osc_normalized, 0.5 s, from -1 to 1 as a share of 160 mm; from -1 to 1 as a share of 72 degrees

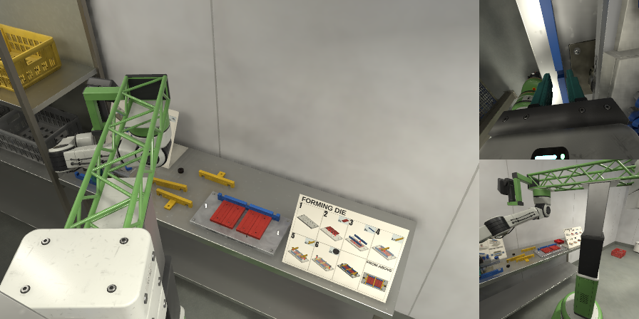R 674 391 60, -1 0 -100, 89 -45 -1, 30. Base. Camera -844 -316 1475, 76 1 -65, 0 -100 -1

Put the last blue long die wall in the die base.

[-0.001, -0.003, -0.033, 0.000, 0.000, 0.000, 0.37, 0.000, 0.000, 0.000]
